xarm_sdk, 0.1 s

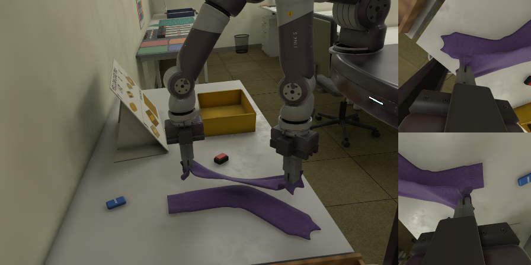R 539 -90 109, 0 0 -100, 100 4 0, 3. L 297 24 109, 0 0 -100, 60 -80 0, 4. Base. Camera 531 629 556, -4 -89 -45, -99 8 -8
right.set_servo_cartesian([538.9, -90.1, 109.3, 179.9, 0.1, 92.5])
right.set_gripper_position(31)
left.set_servo_cartesian([296.8, 23.9, 109.3, -179.8, 0.0, 37.0])
left.set_gripper_position(32)
base.move(0.0, 0.0, 0.0)

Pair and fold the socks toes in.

right.set_servo_cartesian([538.9, -89.3, 105.3, 180.0, 0.1, 92.5])
right.set_gripper_position(0)
left.set_servo_cartesian([297.6, 23.6, 105.7, -179.8, 0.1, 37.0])
left.set_gripper_position(29)
base.move(0.0, 0.1, 0.0)
